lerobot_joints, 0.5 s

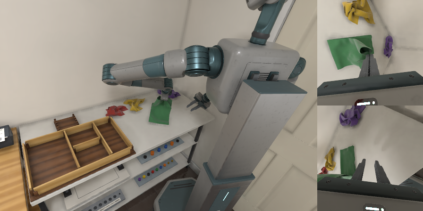R joints 0 9 -31 117 9 -76 -111, 494 -28 79, 47 33 -82, -43 -72 -54, 34. L joints 53 55 -97 133 8 -68 -10, 507 209 173, 62 -17 -77, 74 -21 64, 3. Torso joints 919. Base. Camera -566 563 855, 79 -24 -56, -21 -97 12
{"right_j1.pos": 0.0, "right_j2.pos": 9.4, "right_j3.pos": -30.7, "right_j4.pos": 116.5, "right_j5.pos": 9.0, "right_j6.pos": -76.2, "right_j7.pos": -110.7, "right_grip.pos": 27, "left_j1.pos": 53.4, "left_j2.pos": 55.1, "left_j3.pos": -97.4, "left_j4.pos": 133.4, "left_j5.pos": 7.9, "left_j6.pos": -68.1, "left_j7.pos": -9.7, "left_grip.pos": 2, "t1.pos": 918.8, "forward.pos": 0.0, "left.pos": 0.0, "turn_left.pos": 0.0}

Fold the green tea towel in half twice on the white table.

{"right_j1.pos": 0.0, "right_j2.pos": 9.4, "right_j3.pos": -30.8, "right_j4.pos": 116.6, "right_j5.pos": 9.0, "right_j6.pos": -76.2, "right_j7.pos": -110.7, "right_grip.pos": 27, "left_j1.pos": 64.3, "left_j2.pos": 46.6, "left_j3.pos": -97.3, "left_j4.pos": 119.2, "left_j5.pos": 40.3, "left_j6.pos": -67.8, "left_j7.pos": -22.2, "left_grip.pos": 0, "t1.pos": 918.8, "forward.pos": -0.1, "left.pos": -0.2, "turn_left.pos": 0.0}
